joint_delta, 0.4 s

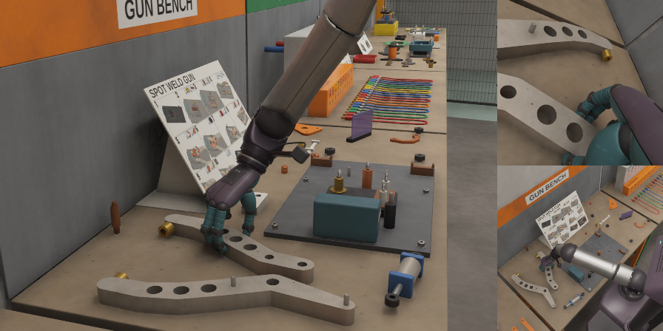R joints -20 84 -28 70 -77 -47 57, 636 135 22, 0 0 -100, 55 84 0, 41, tips 15 19 124, 23 75 125, 6 75 125, -10 41 61, -21 40 55. Torso joints 901. Base. Camera 301 1020 487, 31 -90 -32, -95 -32 -1

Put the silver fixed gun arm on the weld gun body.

R482396478606482490517486t503533490i499481496m499482494r500501496l500501497
